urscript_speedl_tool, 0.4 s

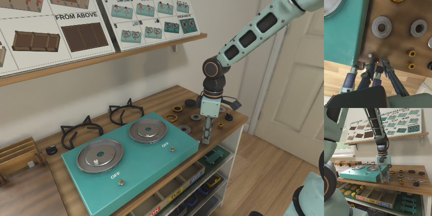R 164 477 546, 0 100 0, 34 0 94, 26. Base. Camera 1291, -1 53 85, 100 2 0

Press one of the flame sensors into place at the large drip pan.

speedl(in_tool([0.000, -0.001, 0.021, 0.00, 0.00, 0.00]), a=5)
rq_move(255)
set_base([0.000, 0.000, 0.000])
